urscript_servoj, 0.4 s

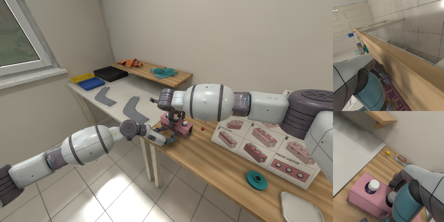R joints 115 19 -99 95 49 -91 108, 789 38 69, -1 0 -100, 88 -48 -1, 69, tips 21 14 153, 30 103 155, 6 103 155. L joints 67 51 -54 108 -81 34 45, 727 74 31, 81 -48 -34, 56 79 24, 41, tips 21 -27 153, 30 -89 155, 5 -88 154. Torso joints 399. Base. Head 9 38. Camera 234 13 582, 78 12 -61, 15 -99 0
servoj([2.0142, 0.3382, -1.7338, 1.6525, 0.8639, -1.5803, 1.8864]) # right
rq_move(108) # right
set_thumb([0.021, 0.014, 0.153]) # right
set_index([0.030, 0.103, 0.155]) # right
set_middle([0.006, 0.103, 0.155]) # right
servoj([1.1636, 0.8844, -0.9489, 1.8831, -1.4217, 0.5867, 0.7862]) # left
rq_move(167) # left
set_thumb([0.021, -0.027, 0.153]) # left
set_index([0.030, -0.089, 0.155]) # left
set_middle([0.005, -0.088, 0.154]) # left
set_torso([0.399])
set_base([0.000, 0.000, 0.0000])
set_head([0.1520, 0.6611])

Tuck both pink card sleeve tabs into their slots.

servoj([2.0102, 0.3368, -1.7426, 1.6565, 0.8405, -1.5803, 1.8994]) # right
rq_move(155) # right
set_thumb([0.022, 0.035, 0.151]) # right
set_index([0.030, 0.089, 0.154]) # right
set_middle([0.006, 0.095, 0.154]) # right
servoj([1.1638, 0.8836, -0.9488, 1.8817, -1.4207, 0.5873, 0.7854]) # left
rq_move(166) # left
set_thumb([0.021, -0.026, 0.153]) # left
set_index([0.030, -0.089, 0.154]) # left
set_middle([0.006, -0.089, 0.155]) # left
set_base([0.000, 0.000, -0.0001])
set_head([0.1494, 0.6608])
